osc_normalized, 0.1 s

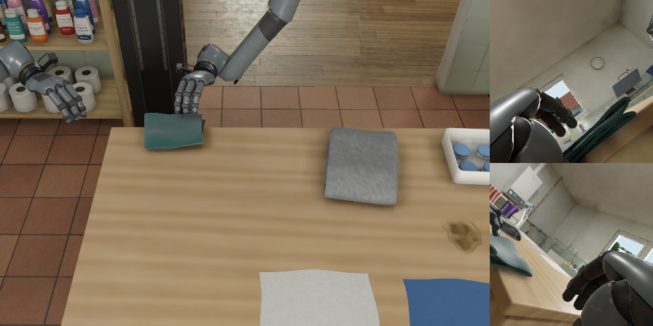R 466 -108 912, 43 48 -77, 51 57 64, 30, tips 17 24 123, 26 70 125, 6 70 125, -15 71 121. L 412 159 874, 81 -16 -57, -55 12 -82, 63, tips 17 -7 124, 27 -86 125, 6 -87 125, -16 -87 121. Camera 1507 310 1803, -70 0 -71, 0 100 0

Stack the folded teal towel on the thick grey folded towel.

[0.000, 0.000, 0.000, 0.000, 0.000, 0.000, 0.37, 0.000, 0.000, 0.000, 0.000, 0.000, 0.000, 0.000, 0.000, 0.000, 0.000, 0.000, 0.000, 0.038, -0.008, 0.006, -0.009, -0.045, -0.003, -0.31, 0.000, 0.000, 0.000, 0.000, 0.000, 0.000, 0.000, 0.000, 0.000, 0.000, 0.000, 0.000]
